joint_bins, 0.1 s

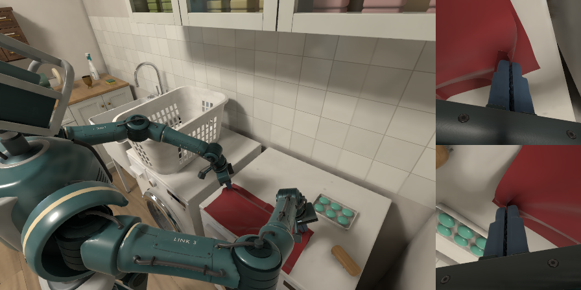R joints 78 58 -101 75 68 -52 -15, 571 -450 906, 36 -18 -92, -63 68 -38, 1. L joints 82 -12 -113 47 -90 56 -155, 557 -110 903, 24 -12 -96, 61 79 5, 2. Torso joints 481. Camera 70 -585 1614, 55 59 -58, 69 -72 -7

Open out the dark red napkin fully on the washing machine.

125 129 127 133 108 134 145 0 128 129 126 131 124 123 132 12 128
